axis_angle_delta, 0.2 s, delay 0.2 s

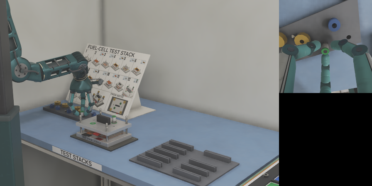R 373 -254 33, 0 0 -100, -100 0 0, 24, tips 0 -20 153, 18 10 152, -18 10 152. Base. Camera -1459 -525 641, 96 1 -27, 1 -100 0

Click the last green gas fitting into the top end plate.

position: 0.0 0.0 0.0; rotation: -0.65 -0.74 -0.17 0.1; gripper: 1.5; thumb: 0.0 0.5 0.0; index: -0.4 -0.2 0.0; middle: 0.4 -0.2 0.0
base: 0.0 0.0 0.0
